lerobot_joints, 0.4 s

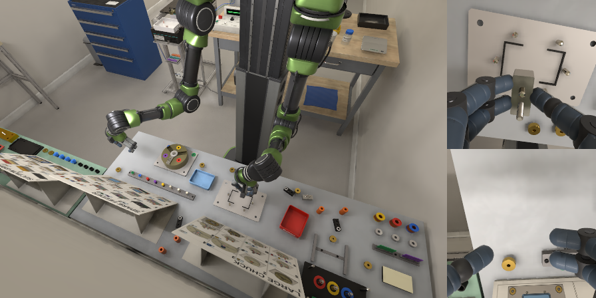R joints 19 13 98 -34 -89 -126, 521 -440 949, -1 0 -100, -17 98 0, 50, tips 0 -34 131, 12 33 132, -12 33 132. L joints 7 -2 119 42 -107 112, 440 192 962, 0 0 -100, 21 -98 0, 15, tips 0 16 145, 12 -15 147, -12 -15 147. Torso joints 700. Base. Camera 798 337 1808, -48 -32 -81, -50 86 -4
{"right_j1.pos": 19.2, "right_j2.pos": 12.9, "right_j3.pos": 98.3, "right_j4.pos": -34.3, "right_j5.pos": -89.2, "right_j6.pos": -125.7, "right_grip.pos": 40, "right_thumb_x.pos": 0.0, "right_thumb_y.pos": -34.1, "right_thumb_z.pos": 130.7, "right_index_x.pos": 11.5, "right_index_y.pos": 33.0, "right_index_z.pos": 131.9, "right_middle_x.pos": -11.5, "right_middle_y.pos": 32.7, "right_middle_z.pos": 131.9, "left_j1.pos": 6.6, "left_j2.pos": -2.5, "left_j3.pos": 119.1, "left_j4.pos": 41.7, "left_j5.pos": -106.6, "left_j6.pos": 111.5, "left_grip.pos": 12, "left_thumb_x.pos": 0.0, "left_thumb_y.pos": 16.4, "left_thumb_z.pos": 144.8, "left_index_x.pos": 11.5, "left_index_y.pos": -15.3, "left_index_z.pos": 146.8, "left_middle_x.pos": -11.5, "left_middle_y.pos": -15.3, "left_middle_z.pos": 146.6, "t1.pos": 700.4, "forward.pos": 0.0, "left.pos": 0.0, "turn_left.pos": 0.0}

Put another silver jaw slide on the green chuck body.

{"right_j1.pos": 19.3, "right_j2.pos": 12.8, "right_j3.pos": 98.3, "right_j4.pos": -34.3, "right_j5.pos": -89.2, "right_j6.pos": -125.7, "right_grip.pos": 40, "right_thumb_x.pos": 0.0, "right_thumb_y.pos": -34.5, "right_thumb_z.pos": 131.0, "right_index_x.pos": 11.5, "right_index_y.pos": 33.3, "right_index_z.pos": 132.0, "right_middle_x.pos": -11.5, "right_middle_y.pos": 33.4, "right_middle_z.pos": 132.0, "left_j1.pos": -8.2, "left_j2.pos": 2.8, "left_j3.pos": 112.7, "left_j4.pos": 42.6, "left_j5.pos": -107.7, "left_j6.pos": 108.3, "left_grip.pos": 0, "left_thumb_x.pos": 0.0, "left_thumb_y.pos": 2.5, "left_thumb_z.pos": 139.6, "left_index_x.pos": 11.5, "left_index_y.pos": -3.9, "left_index_z.pos": 143.1, "left_middle_x.pos": -11.5, "left_middle_y.pos": -4.1, "left_middle_z.pos": 142.5, "t1.pos": 700.5, "forward.pos": 0.1, "left.pos": -0.1, "turn_left.pos": 0.0}
